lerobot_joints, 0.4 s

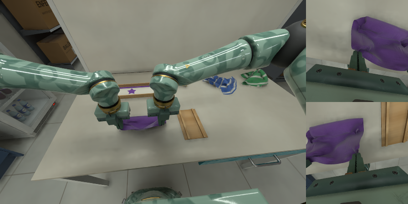R joints 115 23 -111 117 -105 84 -115, 391 -64 925, -5 0 -100, 0 -100 0, 2. L joints 115 31 -115 120 -107 82 -119, 397 112 910, -5 0 -100, 0 -100 0, 2. Torso joints 278. Base. Head -6 49. Camera 169 -8 1310, 66 -6 -75, -10 -100 0
{"right_j1.pos": 115.2, "right_j2.pos": 22.8, "right_j3.pos": -110.7, "right_j4.pos": 116.8, "right_j5.pos": -105.1, "right_j6.pos": 84.0, "right_j7.pos": -115.0, "right_grip.pos": 1, "left_j1.pos": 115.4, "left_j2.pos": 30.8, "left_j3.pos": -114.8, "left_j4.pos": 119.8, "left_j5.pos": -106.9, "left_j6.pos": 82.1, "left_j7.pos": -119.1, "left_grip.pos": 2, "t1.pos": 277.5, "forward.pos": 0.0, "left.pos": 0.0, "turn_left.pos": 0.0, "pan.pos": -5.6, "tilt.pos": 48.7}

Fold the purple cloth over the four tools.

{"right_j1.pos": 115.9, "right_j2.pos": 21.9, "right_j3.pos": -110.6, "right_j4.pos": 107.6, "right_j5.pos": -100.8, "right_j6.pos": 86.4, "right_j7.pos": -125.2, "right_grip.pos": 2, "left_j1.pos": 115.8, "left_j2.pos": 29.4, "left_j3.pos": -114.5, "left_j4.pos": 111.6, "left_j5.pos": -102.6, "left_j6.pos": 84.1, "left_j7.pos": -127.7, "left_grip.pos": 4, "t1.pos": 277.5, "forward.pos": 0.0, "left.pos": 0.1, "turn_left.pos": 0.0, "pan.pos": -5.5, "tilt.pos": 48.7}
